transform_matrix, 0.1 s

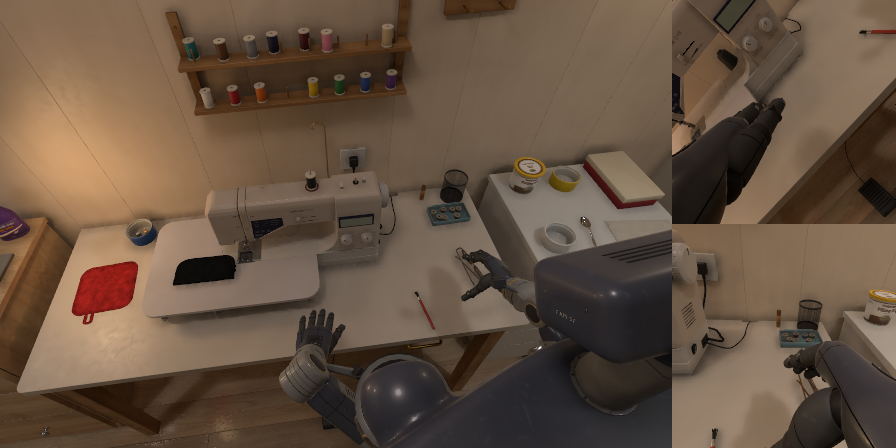R 415 -121 882, 38 46 -80, 89 -43 17, 96, tips 15 -12 123, 21 104 125, 4 106 125, -12 107 121, -28 104 102. L 304 298 864, 1 5 -100, -95 32 0, 29, tips 56 -104 74, 27 -143 96, 4 -153 102, -18 -145 98, -40 -123 85. Base. Camera -29 307 1749, 63 -12 -77, -22 -97 -4
right matrix: 0.269 0.885 0.380 0.415 0.776 -0.433 0.459 -0.121 0.571 0.172 -0.803 0.882; gripper: 0.096; thumb: 0.015 -0.012 0.123; index: 0.021 0.104 0.125; middle: 0.004 0.106 0.125; ring: -0.012 0.107 0.121; little: -0.028 0.104 0.102
left matrix: -0.318 -0.948 0.015 0.304 -0.947 0.318 0.049 0.298 -0.051 0.001 -0.999 0.864; gripper: 0.029; thumb: 0.056 -0.104 0.074; index: 0.027 -0.143 0.096; middle: 0.004 -0.153 0.102; ring: -0.018 -0.145 0.098; little: -0.040 -0.123 0.085
base: 0.000 0.000 0.000

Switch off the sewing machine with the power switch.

right matrix: 0.268 0.885 0.381 0.413 0.776 -0.432 0.459 -0.121 0.571 0.173 -0.803 0.883; index: 0.021 0.106 0.124; middle: 0.004 0.107 0.125; little: -0.028 0.105 0.102
left matrix: -0.318 -0.948 0.016 0.301 -0.947 0.318 0.048 0.298 -0.051 0.001 -0.999 0.865; index: 0.027 -0.144 0.097; middle: 0.005 -0.153 0.102; little: -0.040 -0.122 0.085
